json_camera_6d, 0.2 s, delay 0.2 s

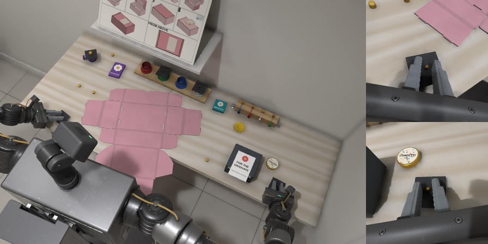R 387 259 1391, 24 -40 89, 95 28 -13, 19. L -553 -28 1524, 69 1 72, 43 79 -43, 19. Camera 2138, 3 -49 -87
{"right": {"position": [0.387, 0.259, 1.391], "rotation": [0.202, -0.872, -0.446, 0.950, 0.285, -0.127], "gripper": 0.019}, "left": {"position": [-0.553, -0.028, 1.524], "rotation": [0.576, -0.609, -0.545, 0.433, 0.793, -0.428], "gripper": 0.019}}

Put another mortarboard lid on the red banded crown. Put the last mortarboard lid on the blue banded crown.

{"right": {"position": [0.388, 0.259, 1.391], "rotation": [0.202, -0.872, -0.446, 0.950, 0.285, -0.127], "gripper": 0.012}, "left": {"position": [-0.553, -0.027, 1.525], "rotation": [0.576, -0.609, -0.546, 0.433, 0.793, -0.428], "gripper": 0.012}}
